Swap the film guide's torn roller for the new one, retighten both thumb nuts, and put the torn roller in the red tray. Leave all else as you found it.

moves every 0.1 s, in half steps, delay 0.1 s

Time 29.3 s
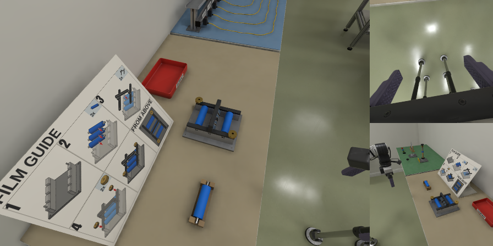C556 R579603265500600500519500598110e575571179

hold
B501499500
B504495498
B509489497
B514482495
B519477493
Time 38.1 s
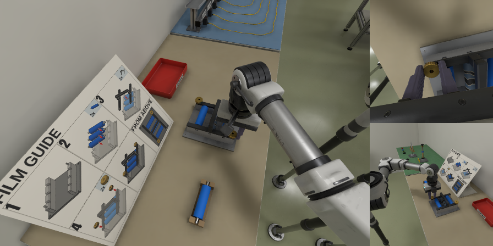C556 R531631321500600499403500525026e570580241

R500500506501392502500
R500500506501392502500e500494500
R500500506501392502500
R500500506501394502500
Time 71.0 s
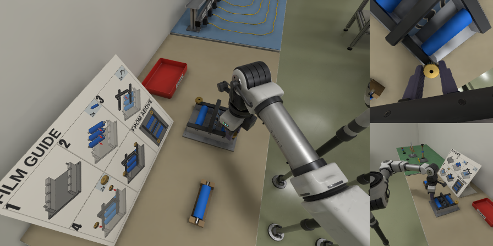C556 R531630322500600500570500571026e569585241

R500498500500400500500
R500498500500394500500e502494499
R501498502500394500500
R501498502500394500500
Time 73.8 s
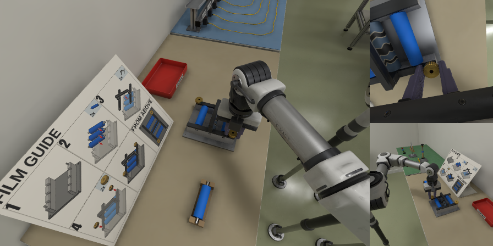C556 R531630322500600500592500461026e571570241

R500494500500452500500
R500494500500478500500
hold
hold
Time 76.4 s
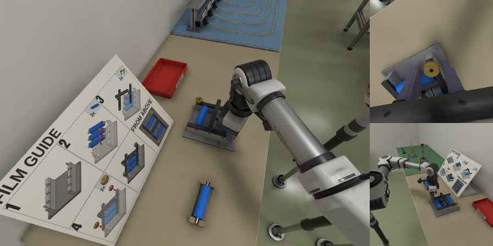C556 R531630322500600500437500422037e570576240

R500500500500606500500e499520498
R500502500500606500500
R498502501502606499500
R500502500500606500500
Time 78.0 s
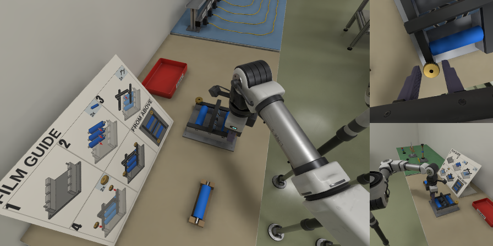C556 R531630322500600500551500586037e569584241

R500502500500562500500
R501502502500534500500
hold
R500500500500502500500
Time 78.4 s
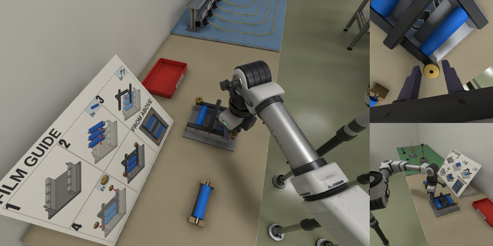C556 R531630322500600500580500561037e569585241

hold
R500500500500500500463
hold
hold
hold
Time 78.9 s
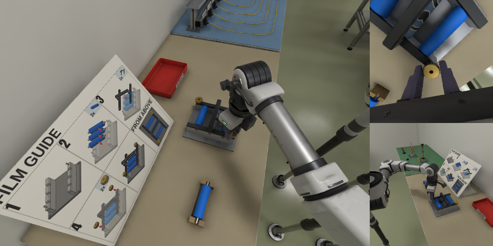C556 R531630322500600500580500560027e569585241

R502500499500496500500
R502498499500478500500
R502498499500456500500
R502498499500428500500
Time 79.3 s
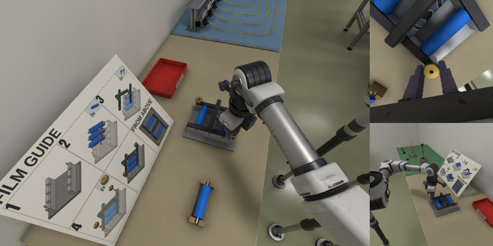C556 R531630322500600500574500568026e570585241

R500498500500408500500e498498501
R500498500500396500500
R502498499500394500500
R500496500500394500500
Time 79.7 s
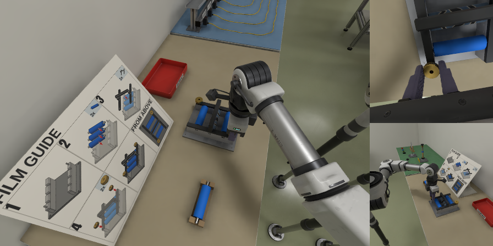C556 R531630322500600500518500598026e570584241

R500496500500394500500
R500496500500392500500
R500496500500392500500e500492500
R500494500500394500500
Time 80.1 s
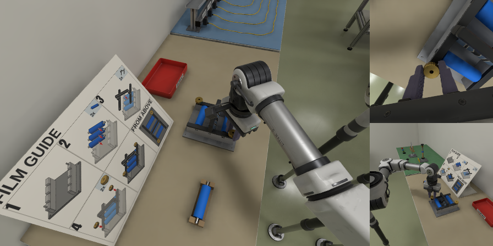C556 R531630321500600500446500584026e570582241

R500494500500394500500
R500494500500394500500
R500494500500394500500e500492500
R500494500500394500500
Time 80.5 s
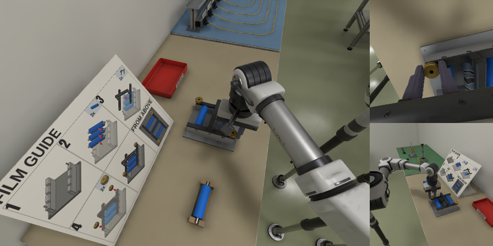C556 R531630321500600500403500525026e570580240

R498494501500392500500
R498494501500392500500
R498494501500394500500
R498494501501394502500e503492497
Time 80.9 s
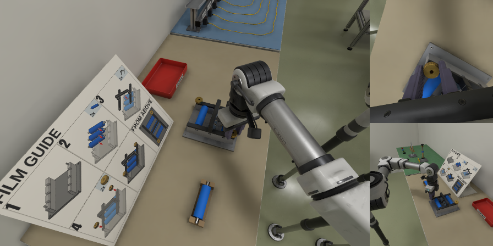C556 R531630321500600500412500452026e570578240

R498494501501394502500
R498492501500392500500
R498496501500392500500
R498498501500394500500
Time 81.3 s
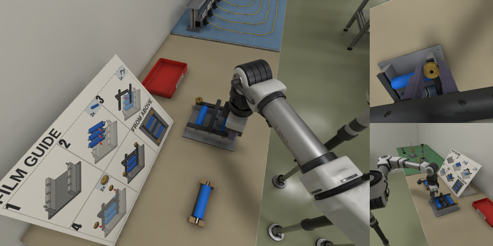C556 R531629322500600500468500405026e570576240

R500500500500394500500
R500500497500394500500
R499500498500394500500
R500498500500394500500e501488502
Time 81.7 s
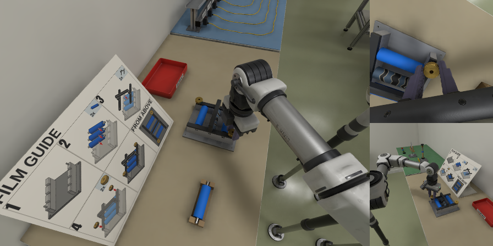C556 R531629321500600500541500409026e571572240

R500498500500394500500
R500498500500394500500
R500498500500396500500
R500500500500414500500
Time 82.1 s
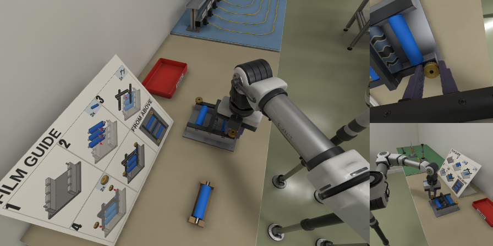C556 R531629321500600500592500461026e571569240

R502500499500438500500e501494502
R503500500500466500500
R501500502
hold
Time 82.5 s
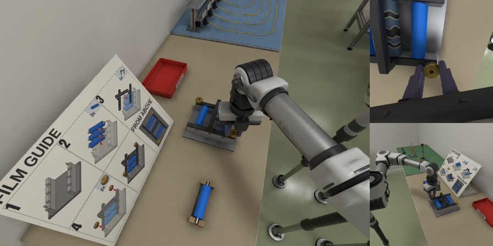C556 R531629321500600500600500499026e572567241

hold
R502484499
R499470496
R493464480
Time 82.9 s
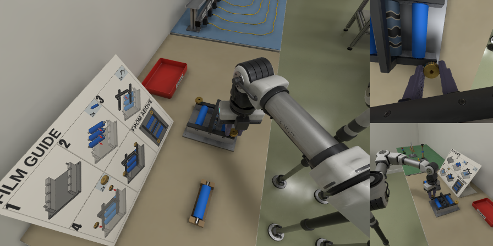C556 R531627321500600500600500498026e572567241

R486472462
R480488446
R476504437
R473514434
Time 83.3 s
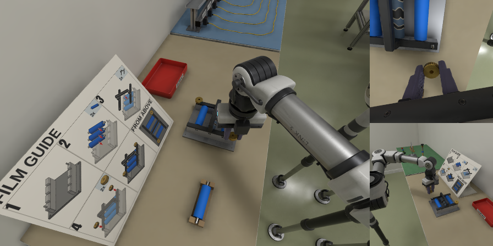C556 R528623313500600500600500498026e577565238

R474520438
R481536453e521528488
R490552469
R494566487
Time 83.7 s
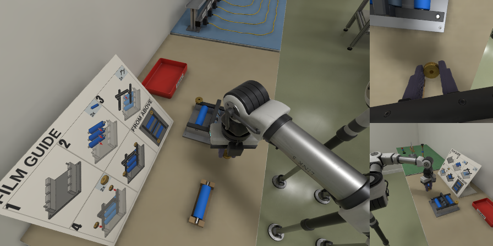C556 R524629302500600500600500498026e583569235

R497568497
R498556501
R501540502
R502522499
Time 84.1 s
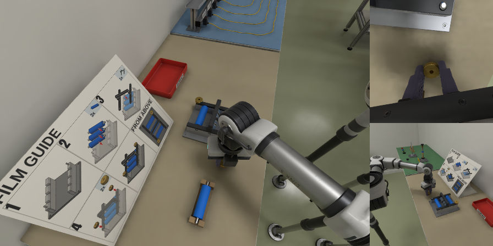C556 R523641301500600500600500498026e583575234

hold
hold
hold
R501504502
R501510502
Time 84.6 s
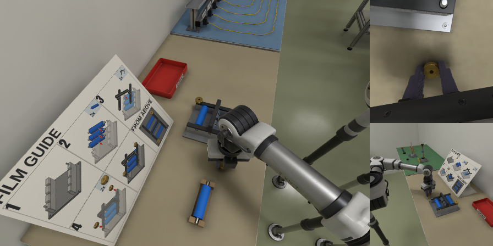C556 R523643301500600500600500498026e584576234

hold
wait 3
R500500500500500500516
hold
hold
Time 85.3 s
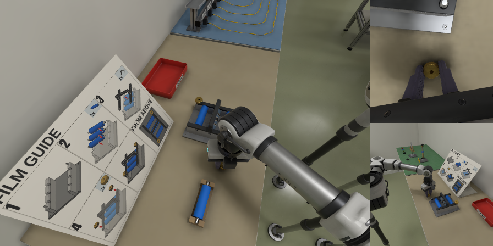C556 R523644301500600500600500498026e583577234

hold
hold
hold
hold
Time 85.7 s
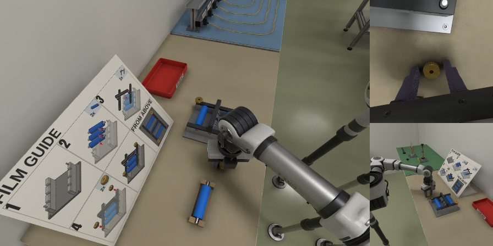C556 R523644301500600500600500498042e583577234

hold
R500486500500506500500
R500470500500512500500
R500450500500522500500
R500436500500528500500
R498428501500532500500
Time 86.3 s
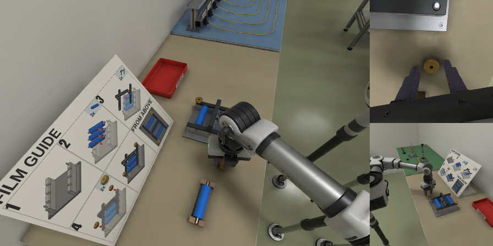C556 R523639301499600500600501490042e584574234

R498426501499534498500e498470504
R497430505499544498500e492476506
R495434510500558500500e488484507
R491450518502576499500
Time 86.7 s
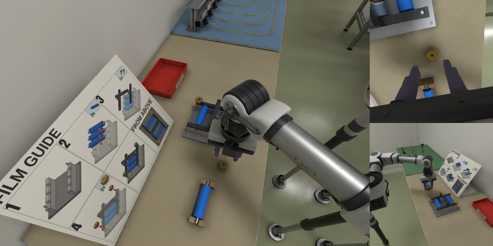C556 R523624302500600499594500465042e584568235

R492468528502590499500
R491484533500596500500
R491492536500598500500
R490498535500598500500
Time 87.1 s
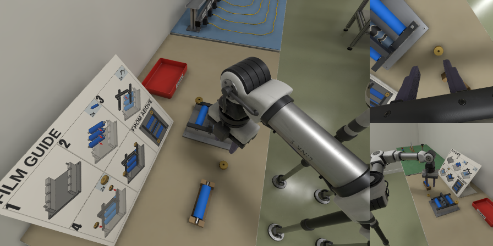C556 R521616306500600500558500419042e578567237

R488502536500598500500
R488502536500598500500e460522521
R490500537500598500500
R490502537500598500500e468490521
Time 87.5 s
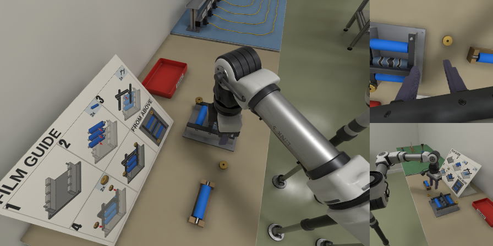C556 R519616314500600500493500400042e570571241

R490502537500598500500e471478522
R488502539500598500500e470490520
R488500539501598502500e467512523
R488500539500598500500
